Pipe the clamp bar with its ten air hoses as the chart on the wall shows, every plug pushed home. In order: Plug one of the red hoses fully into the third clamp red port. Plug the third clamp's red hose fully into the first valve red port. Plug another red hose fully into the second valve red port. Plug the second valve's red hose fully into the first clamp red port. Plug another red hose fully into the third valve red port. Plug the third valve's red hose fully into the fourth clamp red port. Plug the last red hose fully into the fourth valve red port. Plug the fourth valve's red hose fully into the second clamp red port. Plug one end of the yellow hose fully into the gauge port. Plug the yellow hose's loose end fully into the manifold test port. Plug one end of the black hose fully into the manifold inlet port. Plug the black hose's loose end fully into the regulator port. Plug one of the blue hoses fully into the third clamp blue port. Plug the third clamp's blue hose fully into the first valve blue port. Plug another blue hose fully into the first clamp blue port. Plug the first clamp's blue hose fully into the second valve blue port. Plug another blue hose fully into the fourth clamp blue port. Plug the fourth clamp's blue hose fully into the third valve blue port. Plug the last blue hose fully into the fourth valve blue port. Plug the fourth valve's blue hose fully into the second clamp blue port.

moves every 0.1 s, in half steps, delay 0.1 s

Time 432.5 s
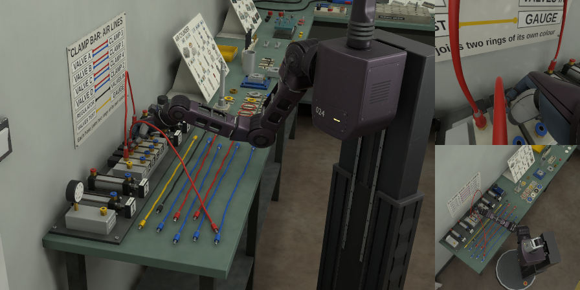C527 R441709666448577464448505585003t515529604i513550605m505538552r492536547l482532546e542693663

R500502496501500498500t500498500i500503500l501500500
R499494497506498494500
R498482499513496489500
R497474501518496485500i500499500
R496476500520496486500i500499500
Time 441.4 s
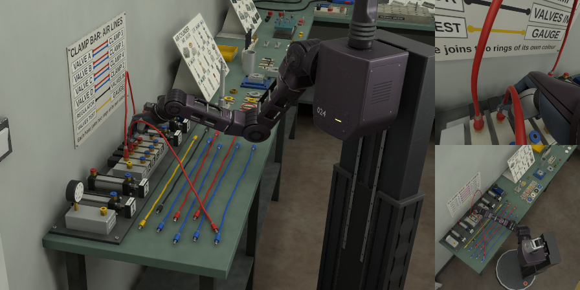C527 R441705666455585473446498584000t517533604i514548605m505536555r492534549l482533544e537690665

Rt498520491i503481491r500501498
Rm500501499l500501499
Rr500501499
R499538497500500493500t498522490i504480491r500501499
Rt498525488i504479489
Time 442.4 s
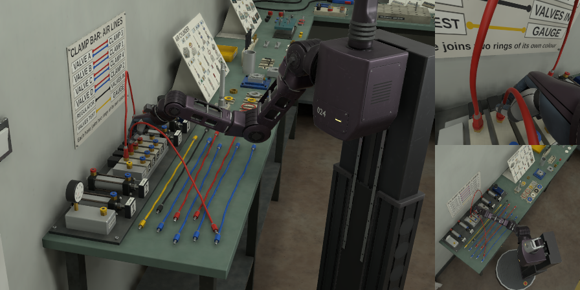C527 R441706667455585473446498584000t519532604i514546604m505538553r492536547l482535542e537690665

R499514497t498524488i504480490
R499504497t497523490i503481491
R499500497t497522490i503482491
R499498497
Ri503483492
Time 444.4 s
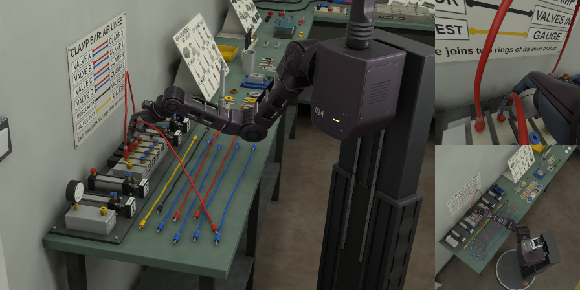C527 R440704666457586472446500584000t513531605i514544605m505537561r492534555l482533550e536689665

Ri501496499
R501498498500500500500i501496499
hold
Ri500496499
Rt501511497i501493498m500500499r500500499l500500499
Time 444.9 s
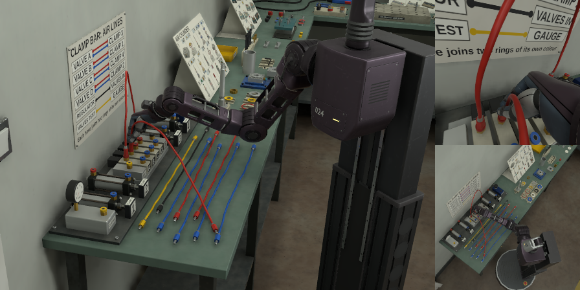C527 R440704666458586472446500584000t513530605i515542605m505537562r492534556l482533550e536689665

Rt501517494i502487495m500500497r500500498
Rt501514495i502491496m500500498l500500498
Rt500503498i499501499m500499500r500500499l500500499
Rt500493500i498512501m500499502r500500501l500500501
Rt500491500i498514501m500500502r500500502
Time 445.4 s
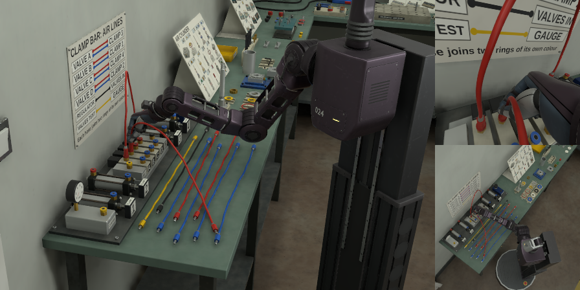C527 R440704665458586472446500584000t513532604i514543605m505536561r492534554l482533549e536689665

Rt500489500i498515500
Rt500494500i499507500
Rt500498500i500502500
R501500498i500499500
R503500499t500501500
R505500503
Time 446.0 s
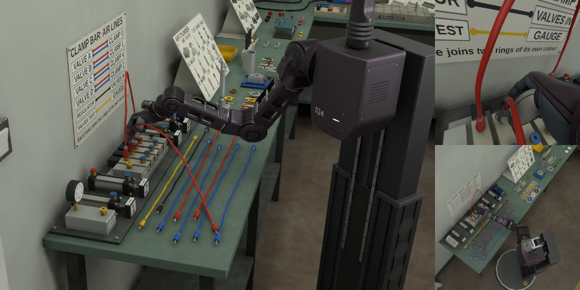C527 R440704666458586472446500584011t513523605i513556605m506537563r492534556l482533550e536689665

R512496507
R517488510
R525484513503500499500
R531482514504500500500
R553480517509500508500
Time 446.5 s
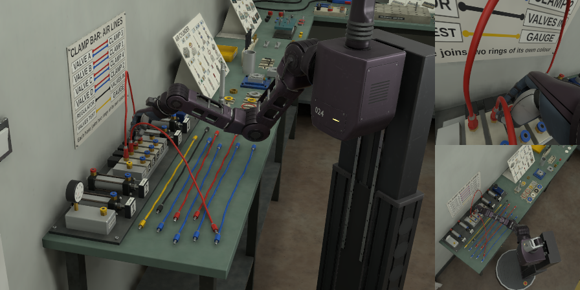C527 R445701669458587474446499584011t513523605i513556605m506537563r492534556l482533550e539690667

R578474521517498515500
R593466516523494520500
R590458505526490523500e607506524
R580456483527482525500e604500520
R566458460526472527500e594494514
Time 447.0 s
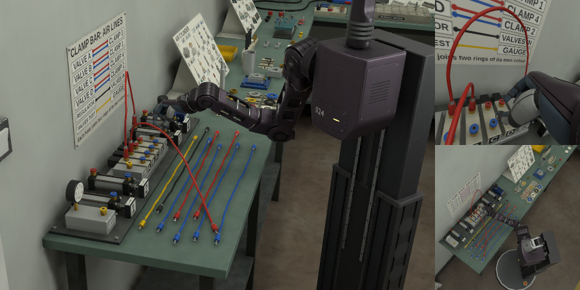C527 R465692672444582486442474577011t513523605i513556605m506537563r492534556l482533550e563692673

R547466437522464525500e576492510
R530474418519460523500e555490509
R516486403514456520500e535490512
R507496395511452516500
R500504391510450515500
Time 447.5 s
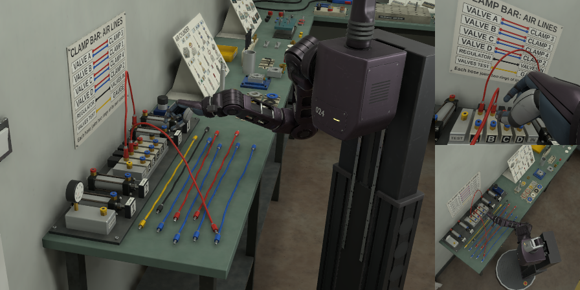C527 R472686651436573477427451549011t513523605i513556605m506537563r492534556l482533550e576690675

R497510387508450514500
R497514387506450513500
R499518385508450514500
R502520387510450515500
R505520386511450513500
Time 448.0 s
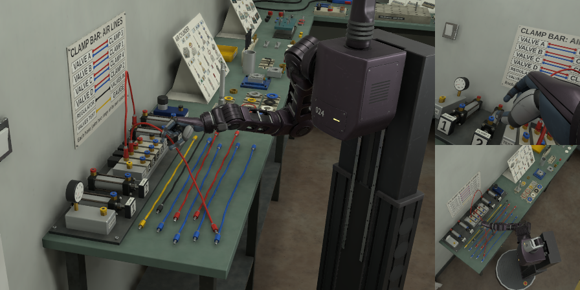C527 R472690623441568456421439512011t513523605i513556605m506537563r492534556l482533550e570690677

R508520388511450516500
R511522392513448517500
R514524399514448520500
R516524403516450521500
R519522409516450524500
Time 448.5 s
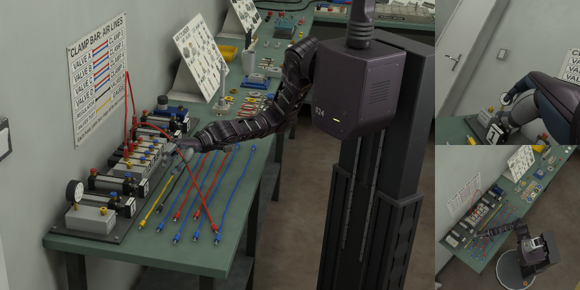C527 R475695596453566441435429472011t513523605i513556605m506537563r492534556l482533550e555688679

R521522415517448526500
R522524427518448529500
R522524436519450530500
R523524446520452533500
R522524455519452535500
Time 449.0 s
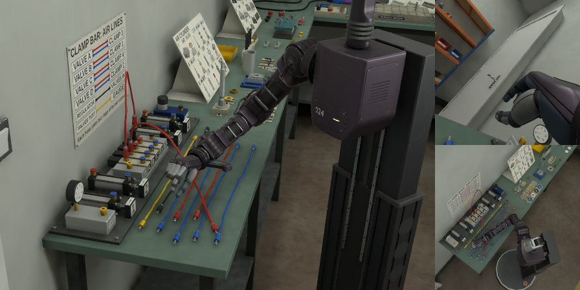C527 R482701578463565433474424440011t513523605i513556605m506537563r492534556l482533550e535681678

R520524466518452536500
R518522474517452538500
R517520482517454538500e446468484
R519520488517454538500
R519520495516452540500
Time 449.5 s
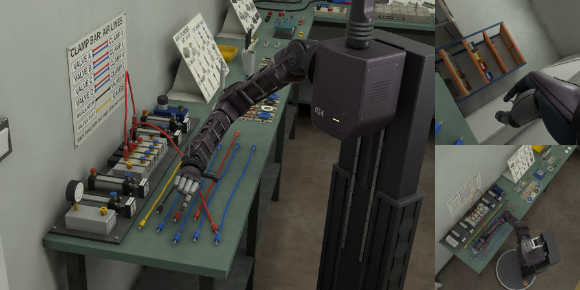C527 R487706571470564429525433430011t513523605i513556605m506537563r492534556l482533550e520673675

R519518500514452539500
R519516504513452538500
R520514510511452537500
R522514513509450536500
R523514516509450536500
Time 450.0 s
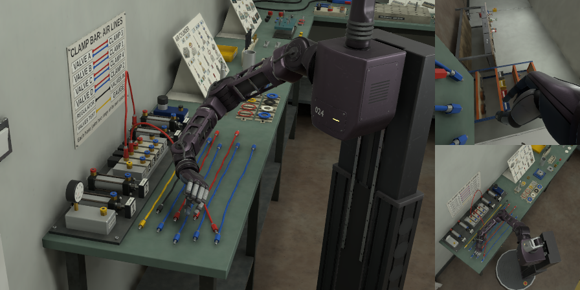C527 R492710573480562424571456445011t513523605i513556605m506537563r492534556l482533550e512667671

R525514517509448536500
R525514520507448532500
R527514521506448529500
R528514524506446529500
R527514525505446526500
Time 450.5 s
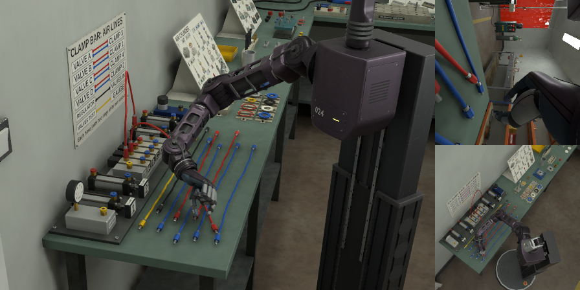C527 R499714579497563422597483483011t513523605i513556605m506537563r492534556l482533550e508664667

R527516525504446525500
R523520523503452523500
R521524519505458519500
R517526515505468512500e488496481
R511526509502480508500e489496484
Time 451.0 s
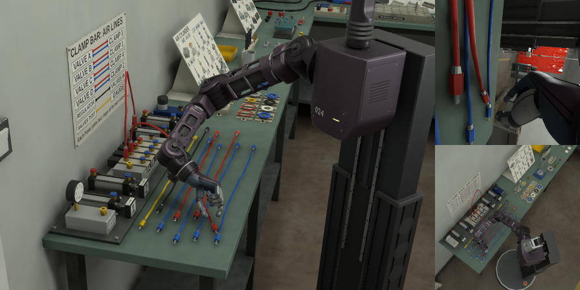C527 R505720585516566427597501523011t513523605i513556605m506537563r492534556l482533550e505663662

R505518503501490503500e494498490
hold
hold
R503512499501502503500
R504522498
